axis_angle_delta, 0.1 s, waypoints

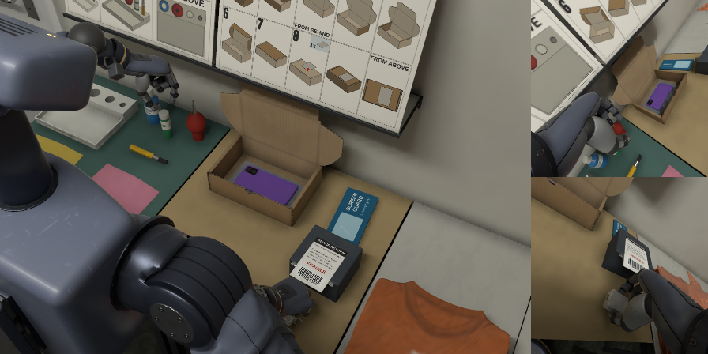R 325 -210 28, 3 -1 -100, 96 -29 3, 18, tips 15 25 124, 15 71 125, 6 45 63, -10 42 56, -22 42 51. L 538 221 252, 0 -14 -99, -87 50 -6, 16, tips 15 -25 124, 15 -68 125, 7 -43 74, -10 -40 66, -21 -39 60. Base. Camera -189 -482 1135, 56 34 -76, 50 -87 -2

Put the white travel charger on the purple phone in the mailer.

right position: 0.1 2.1 2.5; rotation: -0.58 -0.81 0.02 0.4; gripper: 0.4; thumb: 0.1 1.3 -0.3; index: 0.2 -1.3 -0.3; middle: 0.0 0.0 0.0; ring: 0.0 0.0 0.0; little: 0.1 -0.1 0.0
left position: 0.0 0.1 0.0; gripper: 1.6; thumb: 0.0 0.0 0.0; index: 0.0 0.0 0.0; middle: 0.0 0.0 0.0; ring: 0.0 0.0 -0.1; little: 0.0 0.0 0.0
base: 0.0 0.0 0.0
